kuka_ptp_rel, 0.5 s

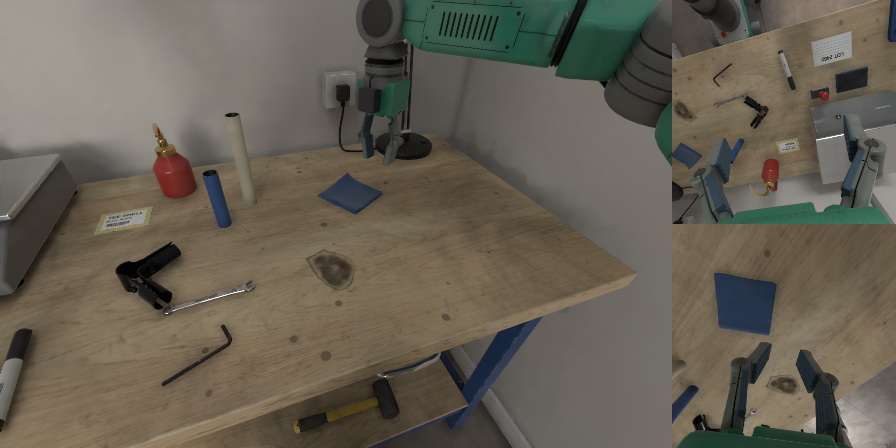R joints 110 31 76 73 -72 -94 -80, 604 -258 1038, -3 -1 -100, -86 -51 4, 34. L joints 168 5 4 92 -6 -77 5, 465 293 1218, 0 0 -100, 0 100 0, 116. Torso joints 284. Base. Head -17 39. Camera 125 -26 1299, 74 -23 -63, -29 -96 0

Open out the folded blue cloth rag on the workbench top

R: PTP_REL {A1 -5.97, A2 -3.43, A3 -0.68, A4 -7.19, A5 -2.73, A6 3.95, A7 -5.18}
L: PTP_REL {A1 0.25, A2 0.04, A3 -0.03, A4 0.38, A5 -0.02, A6 0.20, A7 0.01}
SET_torso({t1 0.8})
